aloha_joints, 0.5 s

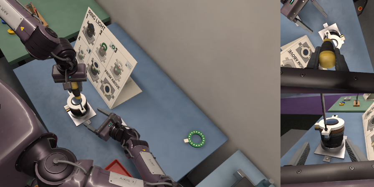R joints 75 64 -124 116 3 36 -134, 329 -37 974, -8 97 -22, 100 8 0, 80. L joints 135 21 -101 125 -69 36 62, 323 22 1153, 0 0 -100, -71 71 0, 28. Torso joints 794. Base. Camera 73 -474 1937, 43 32 -85, 64 -77 4
[2.348, 0.360, -1.769, 2.174, -1.205, 0.635, 1.077, 0.26, 1.309, 1.112, -2.165, 2.026, 0.050, 0.624, -2.345, 0.73, 0.794, 0.000, 0.000, 0.000]

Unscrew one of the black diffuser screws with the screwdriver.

[2.317, 0.361, -1.758, 2.167, -1.222, 0.622, 2.116, 0.00, 1.309, 1.112, -2.164, 2.025, 0.050, 0.625, -2.343, 0.73, 0.793, 0.000, 0.000, 0.000]
